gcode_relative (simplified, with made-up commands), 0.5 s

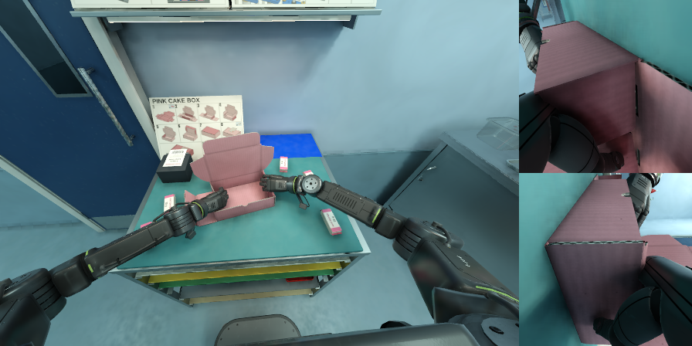R 584 -79 903, 70 28 -66, -14 96 25, 3, tips 10 33 102, 21 46 104, 4 51 105, -11 54 102, -24 58 92. L 545 119 898, 83 12 -54, -13 99 2, 17, tips 11 -24 104, 18 -55 105, 6 -52 106, -11 -52 101, -24 -54 92. Base. Head -5 46. Camera 130 -8 1453, 69 -6 -72, -9 -100 0

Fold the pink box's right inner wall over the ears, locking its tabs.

T1 G91 G1 X0.0 Y0.0 Z0.0 A0.0 B0.0 C0.0 S0.0
T2 G91 G1 X-0.2 Y-0.2 Z2.6 A0.0 B0.0 C0.0 S31.0
T2 M100 (thumb) 2.0 2.2 -0.4
T2 M100 (middle) -1.3 -2.8 -0.5
T2 M100 (ring) -0.3 -2.8 1.3
T2 M100 (little) 1.1 -3.6 -0.1
